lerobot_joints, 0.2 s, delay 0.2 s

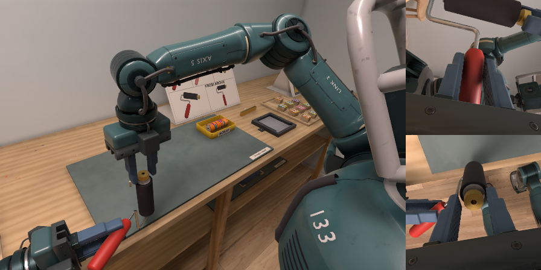R joints 130 -1 -116 76 -44 79 76, 439 55 975, 0 1 -100, -23 -97 -1, 32. L joints 48 47 -48 83 153 -90 5, 418 147 904, -41 -91 2, 3 1 100, 24. Torso joints 254. Base. Camera 160 284 1301, 44 -72 -54, -82 -56 7
{"right_j1.pos": 130.3, "right_j2.pos": -0.9, "right_j3.pos": -116.0, "right_j4.pos": 76.3, "right_j5.pos": -43.7, "right_j6.pos": 79.2, "right_j7.pos": 76.4, "right_grip.pos": 29, "left_j1.pos": 47.6, "left_j2.pos": 46.8, "left_j3.pos": -48.0, "left_j4.pos": 82.8, "left_j5.pos": 152.7, "left_j6.pos": -89.7, "left_j7.pos": 5.3, "left_grip.pos": 22, "t1.pos": 254.2, "forward.pos": 0.0, "left.pos": 0.0, "turn_left.pos": 0.0}

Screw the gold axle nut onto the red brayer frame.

{"right_j1.pos": 124.4, "right_j2.pos": 1.6, "right_j3.pos": -107.7, "right_j4.pos": 76.9, "right_j5.pos": -52.8, "right_j6.pos": 83.7, "right_j7.pos": 26.8, "right_grip.pos": 29, "left_j1.pos": 47.5, "left_j2.pos": 46.7, "left_j3.pos": -48.0, "left_j4.pos": 82.7, "left_j5.pos": 152.8, "left_j6.pos": -89.8, "left_j7.pos": 5.0, "left_grip.pos": 8, "t1.pos": 255.2, "forward.pos": 0.1, "left.pos": 0.0, "turn_left.pos": 0.0}
